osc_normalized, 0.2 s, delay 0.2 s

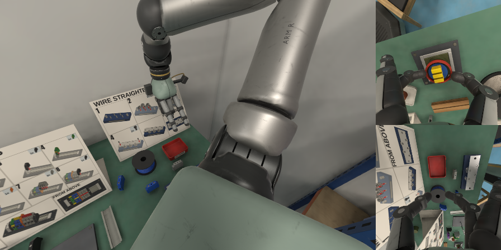R 354 -400 263, 0 0 -100, -90 44 0, 26, tips 0 -23 145, 23 102 129, 0 21 147, -23 102 129. L 580 440 40, -8 3 -100, 73 68 -3, 46, tips 0 33 129, 23 -92 138, 0 -30 131, -23 -82 143. Base. Head -63 43. Camera 92 -74 589, 33 -65 -69, -89 -46 0

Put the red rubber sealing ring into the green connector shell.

[-0.002, 0.003, 0.002, 0.000, 0.000, 0.000, 0.58, 0.000, 0.000, 0.000, 0.000, 0.000, 0.000, 0.000, 0.000, 0.000, 0.000, 0.000, 0.000, -0.001, 0.000, -0.011, -0.053, -0.052, 0.000, 0.51, 0.000, 0.000, 0.000, 0.000, 0.000, 0.000, 0.000, 0.000, 0.000, 0.000, 0.000, 0.000, 0.000, 0.000, 0.000, 0.000, 0.000]
